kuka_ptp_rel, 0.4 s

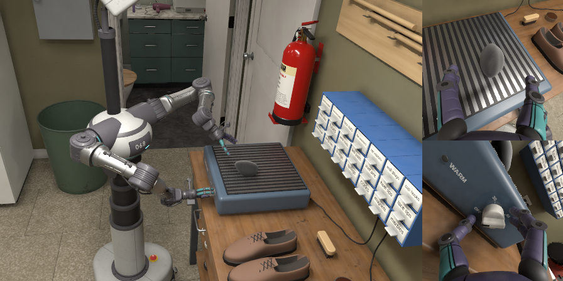R joints 81 -12 35 84 -33 72 0, 360 134 49, 71 71 0, 38 -38 85, 44, tips 0 -28 96, 8 27 97, -8 27 97. L joints 129 70 56 135 52 78 -2, 361 263 208, 72 24 -65, 31 -95 0, 83, tips 0 50 96, 8 -49 97, -8 -49 97. Torso joints 304. Camera 965 -834 1026, -46 71 -54, 82 57 6

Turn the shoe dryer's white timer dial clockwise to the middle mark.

R: GRIP(26.0)
R: SET_thumb({thumb_x 0.0, thumb_y 10.7, thumb_z 0.0})
R: SET_index({index_x 0.0, index_y -10.7, index_z 0.0})
R: SET_middle({middle_x 0.0, middle_y -10.7, middle_z 0.0})
